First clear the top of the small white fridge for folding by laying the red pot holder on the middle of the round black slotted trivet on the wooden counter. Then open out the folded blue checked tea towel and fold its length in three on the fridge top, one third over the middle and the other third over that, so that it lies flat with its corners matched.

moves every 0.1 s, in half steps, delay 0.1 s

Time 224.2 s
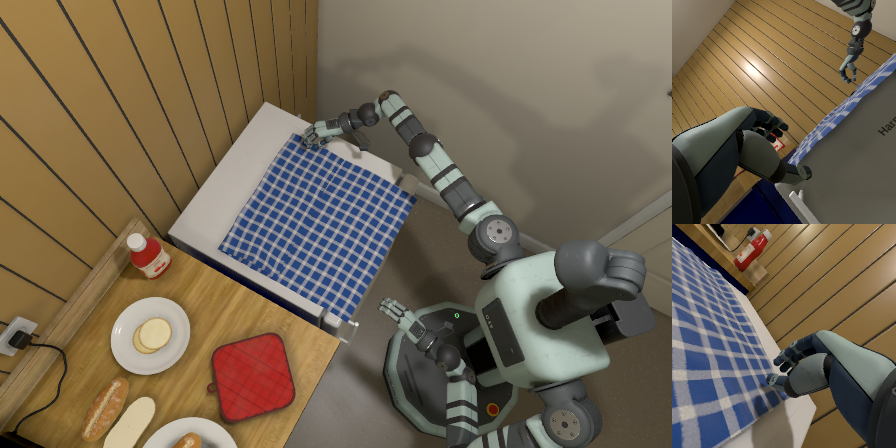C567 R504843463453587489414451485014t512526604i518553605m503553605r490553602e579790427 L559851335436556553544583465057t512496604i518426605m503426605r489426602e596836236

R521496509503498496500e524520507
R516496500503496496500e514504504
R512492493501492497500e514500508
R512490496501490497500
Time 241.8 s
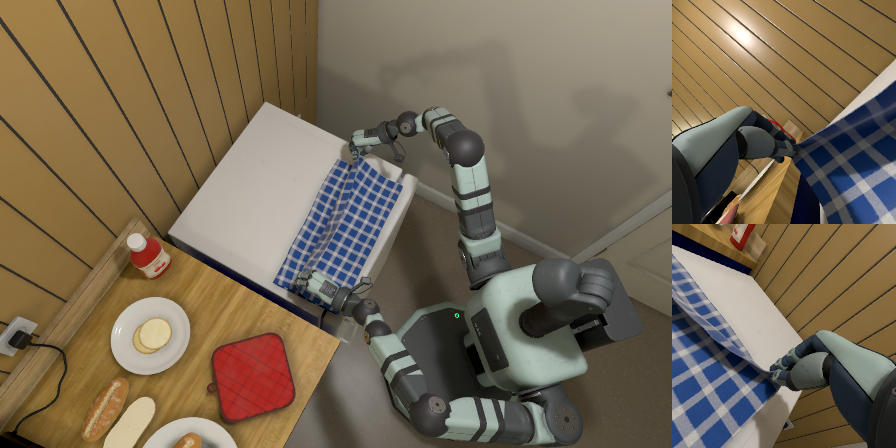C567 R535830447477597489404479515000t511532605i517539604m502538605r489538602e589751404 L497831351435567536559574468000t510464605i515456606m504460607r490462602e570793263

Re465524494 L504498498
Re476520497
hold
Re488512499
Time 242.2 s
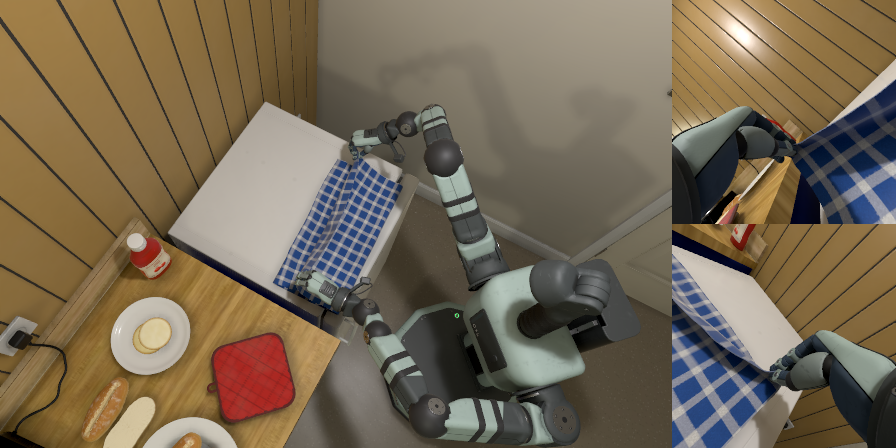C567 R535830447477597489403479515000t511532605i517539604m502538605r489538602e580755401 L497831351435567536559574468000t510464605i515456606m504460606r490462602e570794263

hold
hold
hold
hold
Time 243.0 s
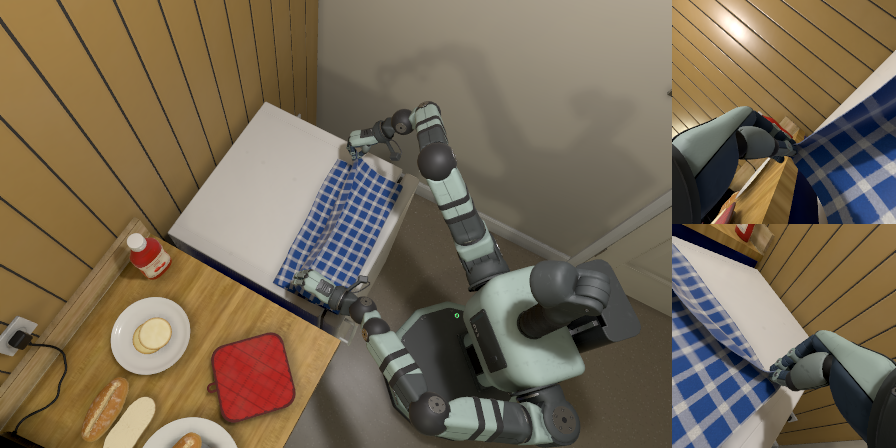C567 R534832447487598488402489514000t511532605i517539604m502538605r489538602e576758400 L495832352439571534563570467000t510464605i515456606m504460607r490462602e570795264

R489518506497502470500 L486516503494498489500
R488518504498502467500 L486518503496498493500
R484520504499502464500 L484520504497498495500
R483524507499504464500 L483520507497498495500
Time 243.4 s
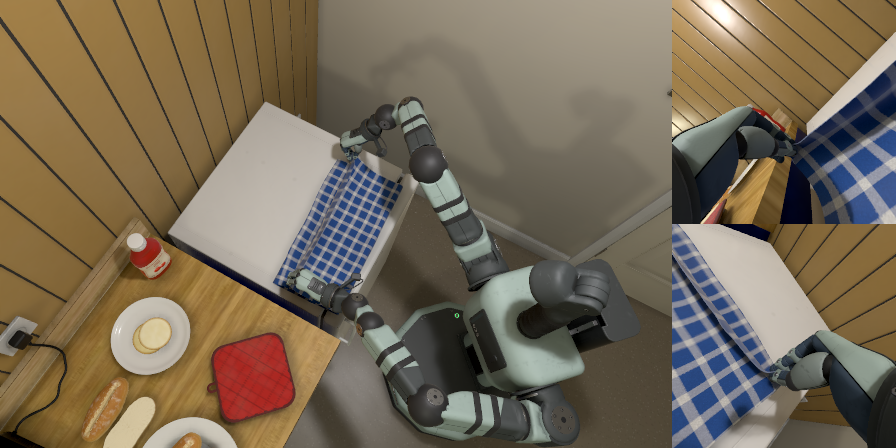C567 R531836449509598485402512516000t511532605i517539604m502538605r489538602e572761400 L491836353444577530569564465000t510464605i515456606m504460607r490462602e570797268

R485524506497504465500 L486522508497498495500
R487522505498502467500 L488520507495498496500
R493512504500502479500 L495512503
R500502500
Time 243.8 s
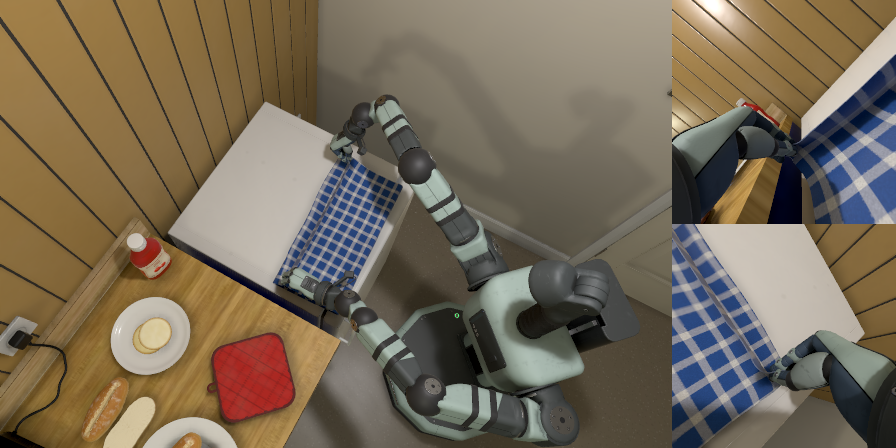C567 R528841450533593484408536518000t511532605i517539604m502538605r489538602e567767402 L487841355446580527571560464000t510464605i515456606m504460607r490462602e570801274

R504496495500500500500
L503496496
R502498499
hold
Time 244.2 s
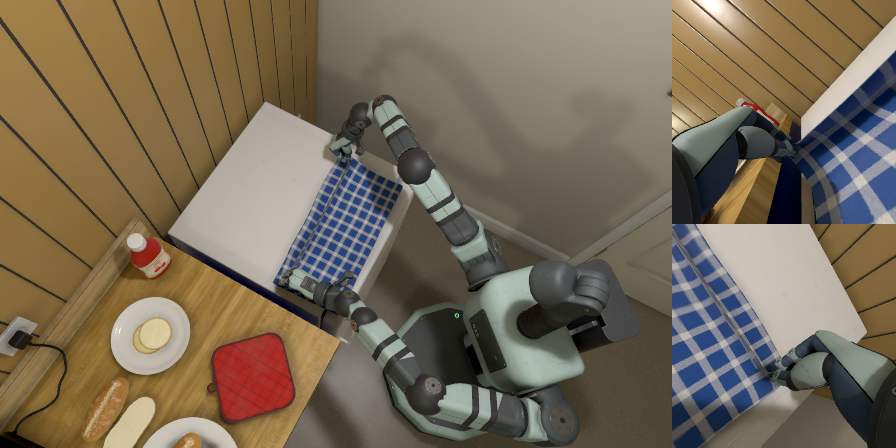C567 R528841450534593484409537518000t511532605i517539604m502538605r489538602e567768402 L487841354446580527571560464000t510464605i515456606m504460607r490462602e570801275

hold
hold
hold
hold
R493506504499500489500 L498506501
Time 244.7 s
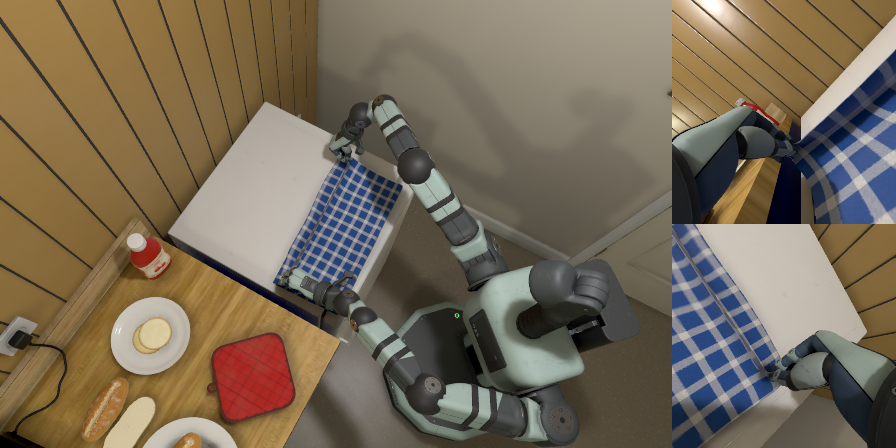C567 R528841450534593484409537518000t511532605i517539604m502538605r489538602e567768402 L487841354446580527571560464000t510464605i515456606m504460607r490462602e570801275

R483514507498502480500 L493516504501500502500e502528512
R484522509498504476500 L490524507e499546514
R488526504498502476500 L491524505503500501500e498554508
R492530502500502479500 L495524503504500503500e502564504
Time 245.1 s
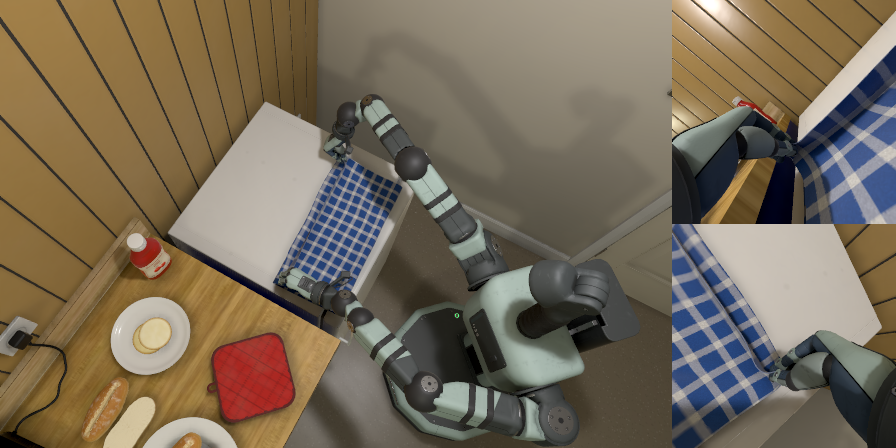C567 R525844452546587482415549519000t511532605i517539604m502538605r489538602e566774407 L485845356446579528571561464000t510464605i515456606m504460607r490462602e570806276

R496530502501504481500 L496524497e503562505
R500518500 L498514496e503538510
R502506499 Le505514504
L506498499
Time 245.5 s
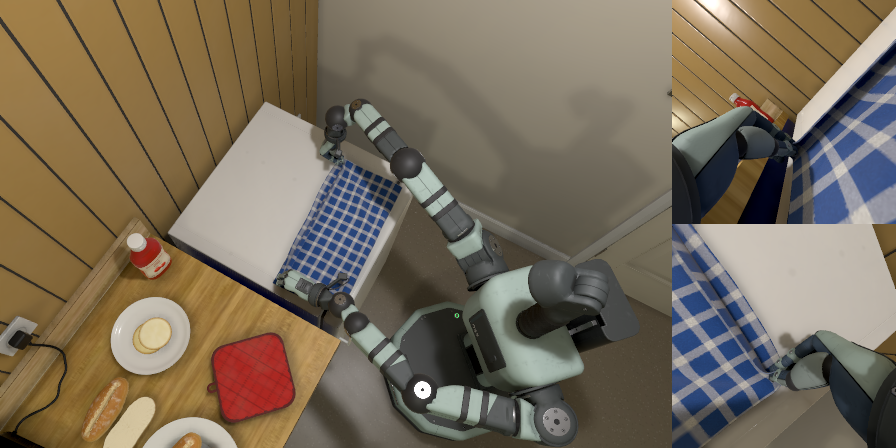C567 R524850452555581481421558521000t511532605i517539604m502538605r489538602e565782411 L483849356445579529570562465000t510464605i515456606m504460607r490462602e571817276

hold
hold
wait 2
L504496498
R504498495
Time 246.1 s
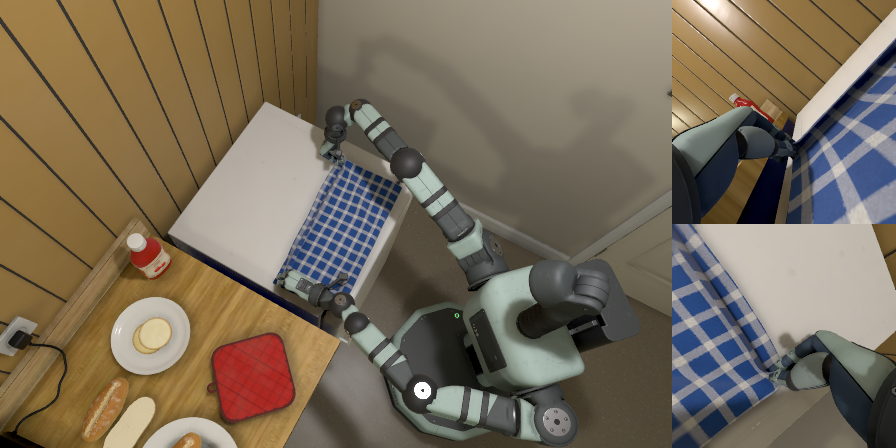C567 R524850452555581481421558521000t511532605i517539604m502538605r489538602e565782411 L484849356445578529570562465000t510464605i515456606m504460607r490462602e571817276

hold
hold
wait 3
L504496498
R504496498t503519493i499491496m501496498r500501500 L504494498t504479492i502514495m500507496
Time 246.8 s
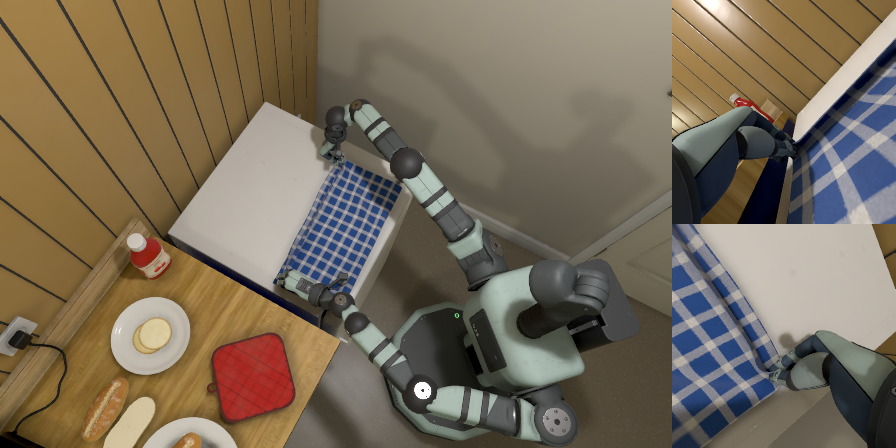C567 R524849452555581481421558521000t511532605i517539604m502538605r489538602e565782411 L484849356445578529570562465000t510464605i515456606m504460607r490462602e571817276

R502494499t502510497i500499499m501502499r500505500 L504492498t503489496i502508497m500502497r500496500
R500494500t502505499i500502501m501504500 L504492498t503496499i503504499m500500499r500497500
R496496502t501499500i501509502m501508500r500507500 L504494498t502501499i502498500m501496499r500493500
R493496504t502503500i500504501m501504500r500502500 L504494498t502496499i501501500m500500499r500499500
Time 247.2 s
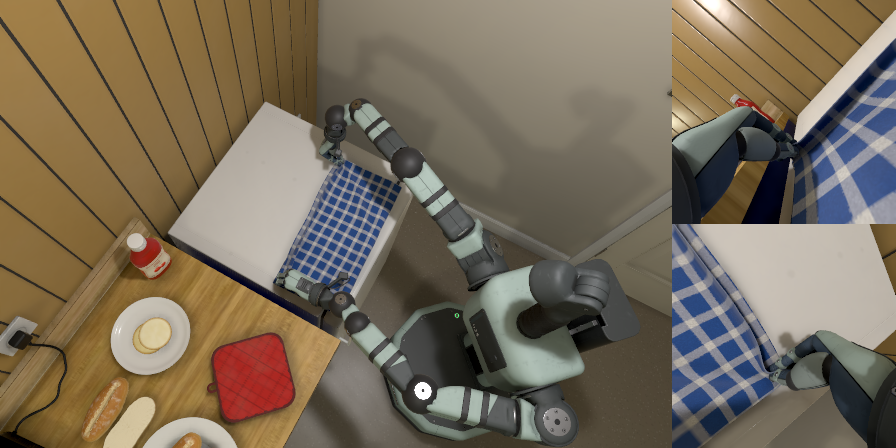C567 R523849453555581481421558521000t511533605i517541605m503541605r489542602e565782411 L484848356445578529570562465000t511466606i517457606m503458606r490459602e570816276

R488496507t502499499i501509500m501506499r500504500 L504494498t502498498i501498500m500497499r500497500
R484496509t502501499i500504499m501502499r500501500 L504494498t502496498i501499499m500500499r500500499
R482494512t502497499i500508497m501506499r500504500 L504494498t502500497i501496498m500496499r500496500
R482492512t500494500i500508498m500507500r500506500 L504494498t502497498i500497499m500499500r500499500
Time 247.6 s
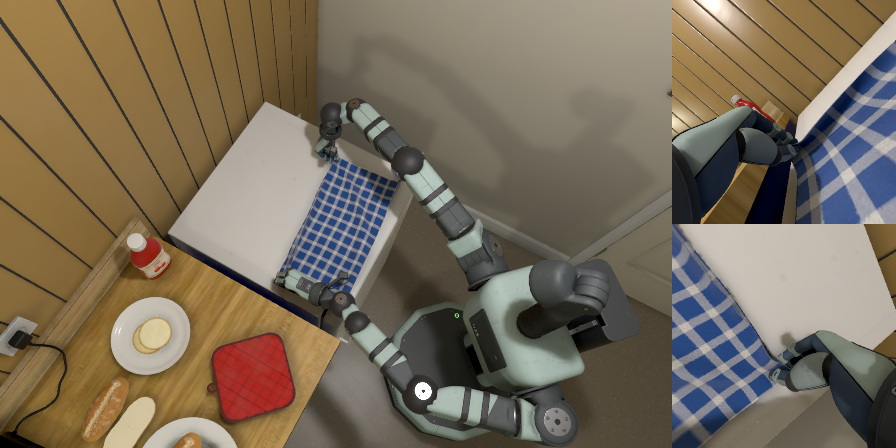C567 R520848455555581481421558521001t513534604i518547605m504547605r489546602e566786414 L484847356445578529570562465000t512467605i518457606m503456605r490457602e570816276

R483486511t500490500i500508500m500508500r500508500 L504494498t502501498i500490499m500497501r500496500
R486480508t499489501i500508502m499509501r500509500e491522500 L503494496t501502499i500491499m500498501r500497500
R488474504t500491500i500506501r500509500e490510494 L503490496t500507500i500491499m500494500r500493500
R490470499e488500491 L505486497t499506502i499499501m500496500r500495500
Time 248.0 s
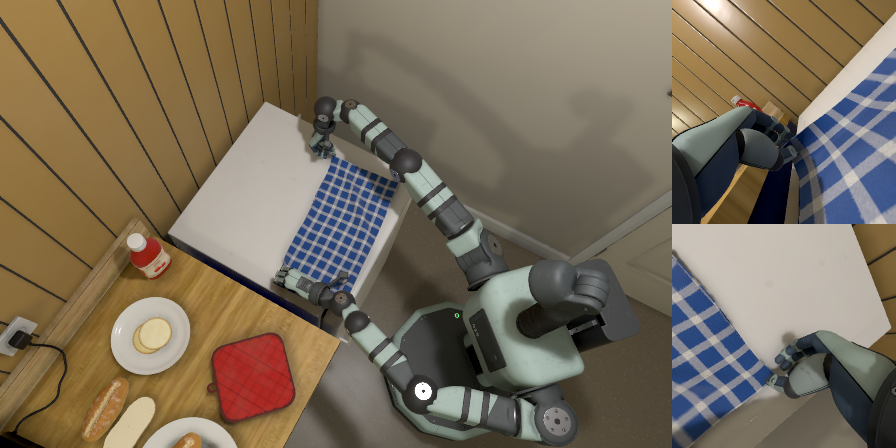C567 R515846457555581480421558520020t513524604i518557605m504556605r489555602e566792417 L484847356445579529570562465004t514467603i518448604m503453606r490453602e570815275

R493468492502500499500t500497500m500502500e490496490 L505474497t499508502i499498501m500494500r500494500
R495468487e492492489 L507464496t499508501i500497501m500492500r500492500
R497468481e493482488 L517450498t500510500i500492500m500490500r500490500
R498474476e497472486 L526446497t500511500i500490500m500488500r500490500
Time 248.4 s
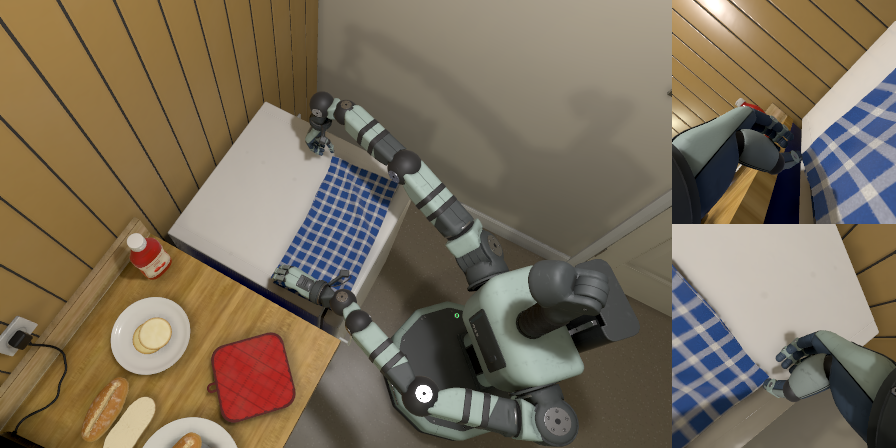C567 R513839456555581480422558521027t513519604i518559605m503559605r489560602e565791415 L484841356445579529570562465019t513476604i518444605m503445605r490444602e570813274

R502484483e496482488 L520462498t500511500i500489500m500489500r500489500
Li500493500
hold
hold
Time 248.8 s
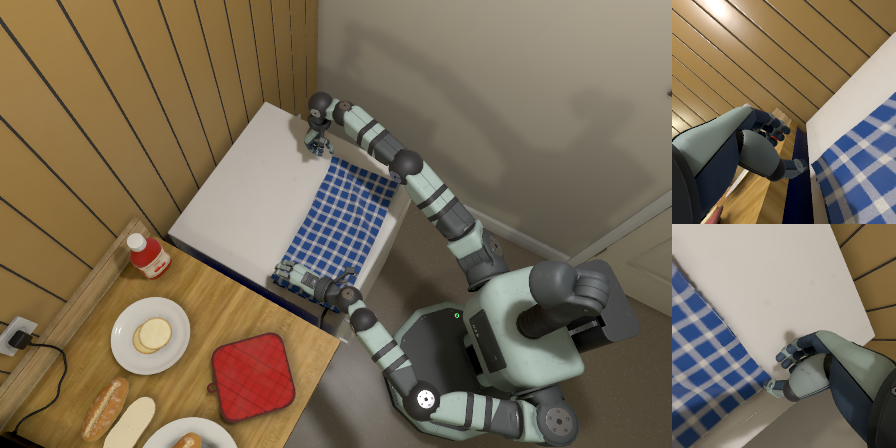C567 R512836454555581481422558521028t512519605i518559605m503559605r489560602e564786412 L487835356445578529570562465042t512488604i518433605m503433605r490433602e569809272

R502504474503496510500t500501500m500499500r500499500 L512504498501502502500t500498500i500502500m500502500r500502500
R504508448507494521500t500502500e511416462 L520510496502504504500t500494500m500501500r500506500
R508506434508496527500m499500500r500498500e505410443 L525514496502506504500t500498500i500501500r500501500
R507508437506498528500t500505499i500499500m500499500r500498500 L523514497502506504500t500496500i500503500m500503500r500502500
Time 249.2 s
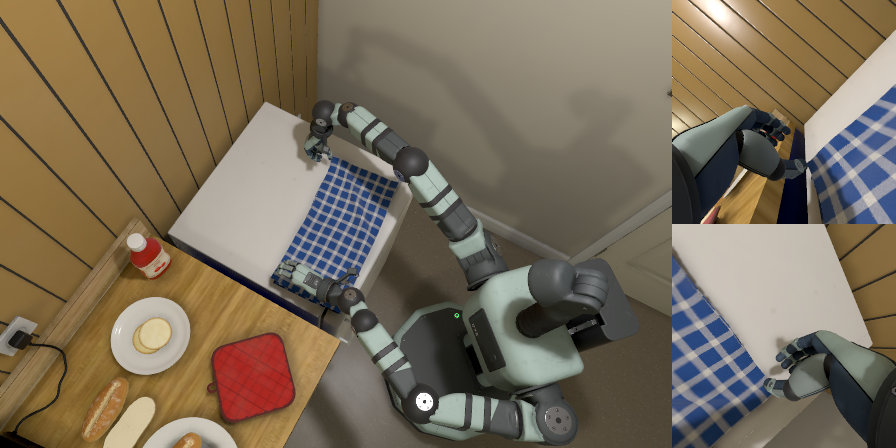C567 R512838448548587485416550521026t513520605i518559605m503559605r489559602e566776408 L489836356445578530569563464039t513485604i518434605m503434605r490435602e569810270

R499510455504500528500t500501500i500501501r500500501e520442462 L521514500502504504500t500496500i500505500m500505500r500504500
R502508465504498520500t500501500i500498500m500498500r500499500e549450498 L516510500502502504500m500505500
R509506466505496513500t500503500i500499500m500499500e550462509 L515506503501504502500t500499500i500502500m500502500r500504500
R510502463506496511500t500499500i500499500e534474500 L514506501501504502500t500495499i500503499m500502499r500505500
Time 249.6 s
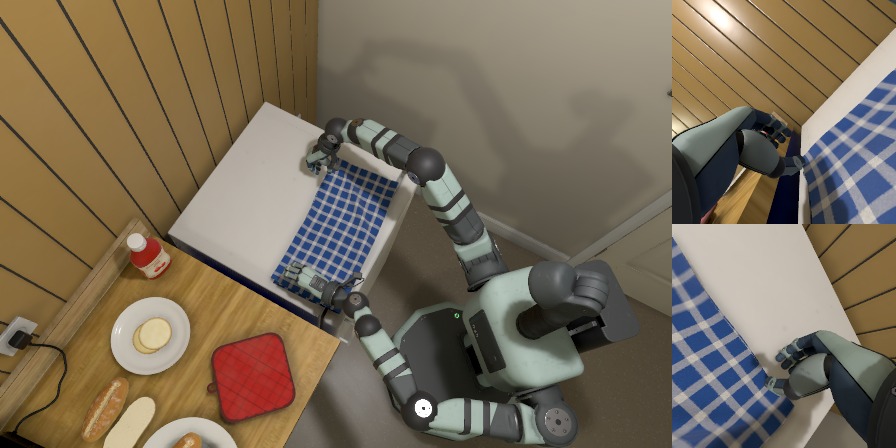C567 R512841439532594488408534521023t513522604i518559605m503558605r489558602e571761399 L493839356444576533566565463031t513482604i518439605m503438605r490439602e569812266

R504504457507496517500t500501500i500497500m500498500r500498500e532478501 L516510496502504504500t500501500i500501500m500501500r500501500
R501510447506496524500t500503499i500498500r500498500e542476507 L519514497503504505500t500497500i500504500m500504500r500503500
R504510441508496527500t500499500i500499500m500499500r500499500e547480511 L524514498503504505500t500497500m500504500r500504500
R506510440508496527500t500501500i500498500m500498500r500498500e542484511 L525514500502506504500i500504500m500505500r500505500
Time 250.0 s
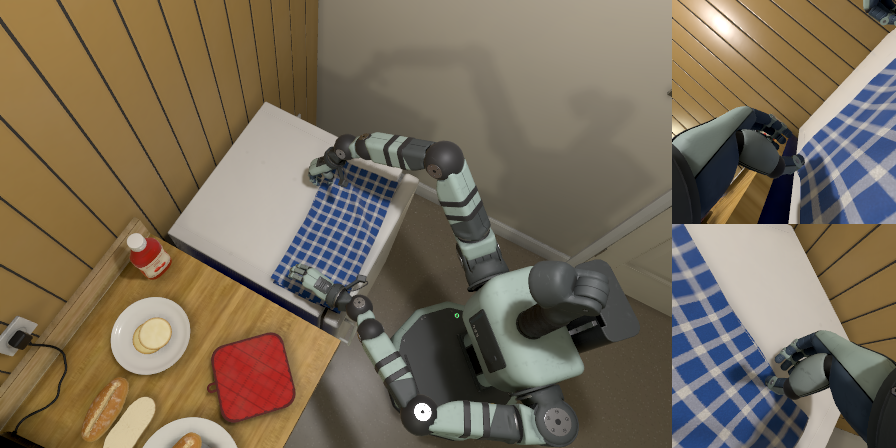C567 R512843430519598494404520519019t513524604i518557605m503556605r489556602e580755400 L496842356443574536563567462027t513480604i518441605m503440605r490442602e569813264

R505510443508494527500t500501500i500499500m500499500e533490511 L522516499502506504500t500496500i500505500m500505500r500505500
R503512446508494527500t500499500i500499500r500499500e529498516 L521516500502506504500t500497500m500504500r500505500
R502516462505498518500t500499500r500499500e519508522 L516518500502504504500t500497500i500505500m500505500
R503518480502500508500t500506498i500496499m500498499e505514522 L509520500t500497500i500505500m500505500r500503500
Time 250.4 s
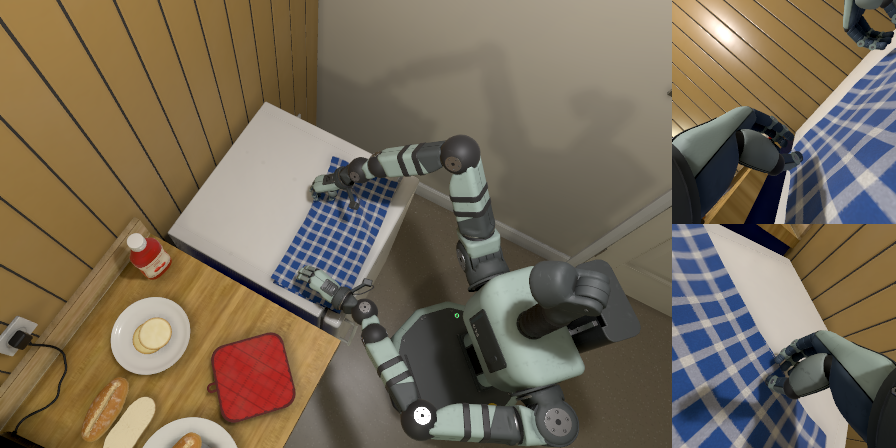C567 R512846418500600500401500516018t513524604i518556605m503555605r489554602e589752402 L501845357443572539560569460017t513476604i518446605m503446605r490448602e569815262

R502518495t500499500i500499500m500499500e498516522 L504520500t500497500m500505500r500502500
R502520499t500501500e495518521 L504520498t500497500i500504500m500504500r500503500
R502520499t501506499i500497499m500498500e493518517 L504520498t500496500
R503518496t501514496i499492498m500496499 L502518499
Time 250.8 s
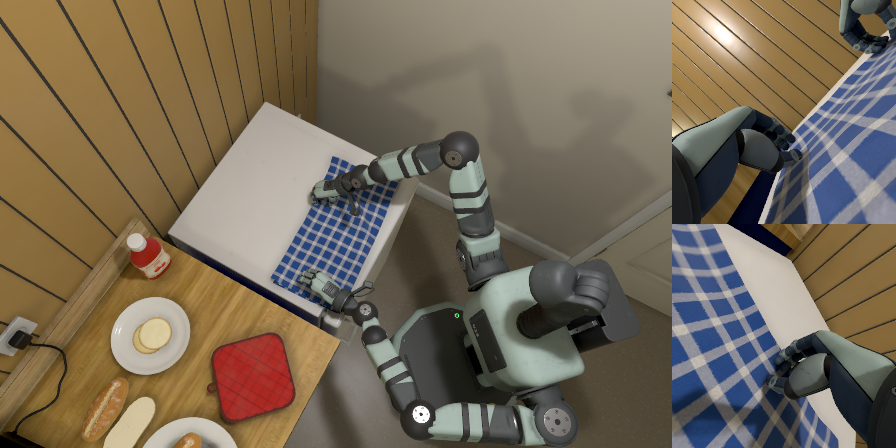C567 R512851417498600500401498516016t513525604i518554605m503554605r489554602e590755407 L501850357442572539560570460008t513472604i518451605m503451605r490451602e569817262

R504510498t500499501i500500501m500500501 L502512499i500502500m500501500
R505508497t500498501i500501501m500500501r500497500 Lt500501500i500501500r500501500
Rt500500501i500499500m500499500r500494500 Lt499502501
Rt500493502i500504501m500503501r500501500 Lt500496499i500504499m500502500r500504500
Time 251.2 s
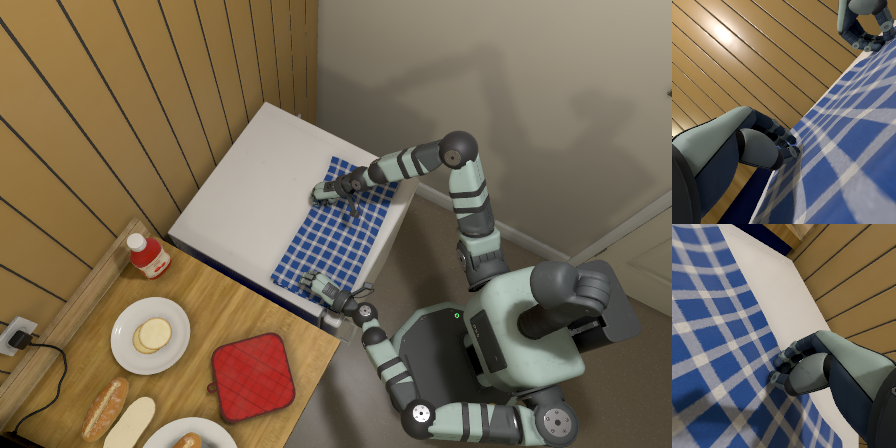C567 R512851417497600501401497516007t513531603i517550605m503551605r489553602e589757408 L501852357442572539559570460003t513468604i518453605m503453605r490453602e569819262

Rt499492502 Lt499501501i500499500m500499500r500499500
R504508500t499490502i500505501m500504501r500504500 Li500499500m500499500r500499500
Rt499490502i501505501m500504501 Lm500499500
Rt500490502i501505501 Lt499503501
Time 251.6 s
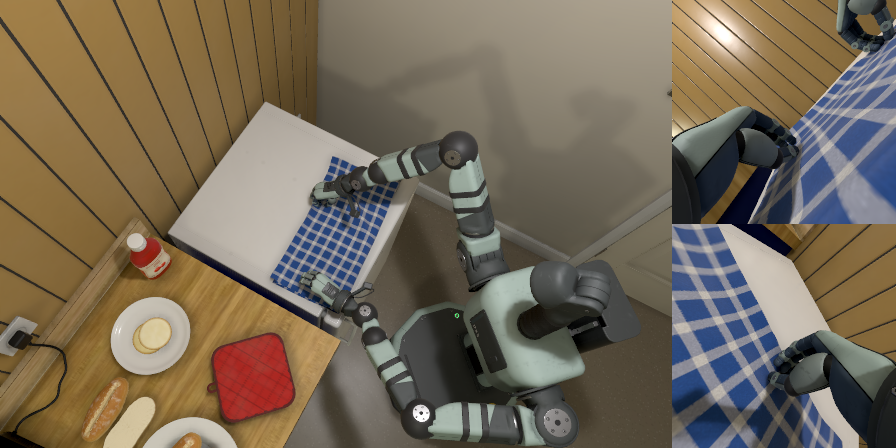C567 R512851417497600501401497516010t513530603i517552605m503552604r489554602e589757408 L501852357442572539560570460002t513467604i518453605m503452605r490453602e569819262

Rt500489502i501505501 Lt499503501
Rt499488502i500505501m500504502 L502500499t499504501
Rt499487502i500505501
Rt499487502i500505501
Rt499487502 Lt499505501
Rt499487502i500504501
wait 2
R496510505t500488502i500502501 L489500506t499506502
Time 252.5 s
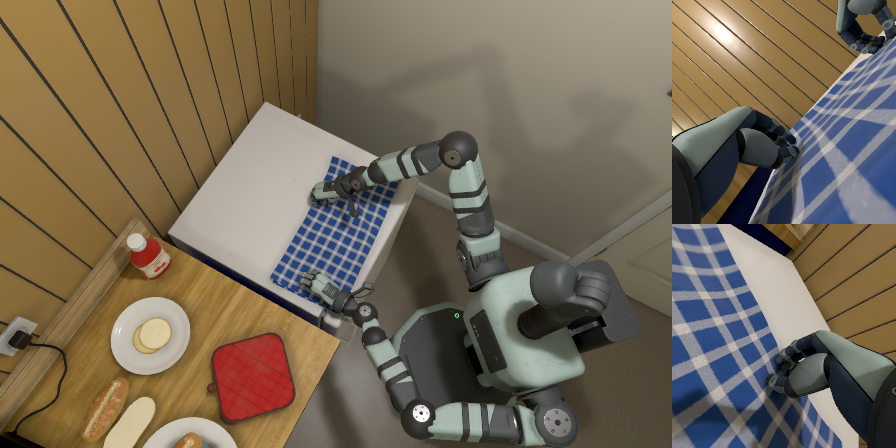C567 R511851417497600500401497516016t513526604i518555605m503553605r489554602e589757408 L501852357442572539560570460002t513467604i518453605m503452605r490452602e569819262

R483510511 L479500511
R479510516m500504501 L474502514
R478512519t498495501i500499500m500502501 L472504515
R476514520t497501500i500497499m500498499 L470504516
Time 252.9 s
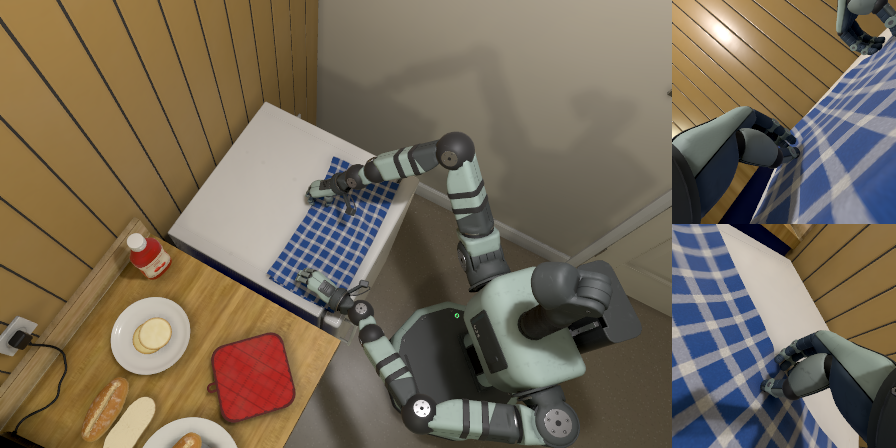C567 R508851419498600500401498516029t515515606i518557606m503556606r489554602e587758408 L498852359442571540559570460004t512469605i518453605m503452605r490452602e569819266

R476514520t497506500m500497499 L471504518t500505501
R476514518t497511499i500498499 L473506517
R477512517t497515499 L474506514
R488512511t498517498i500499500 L482504510
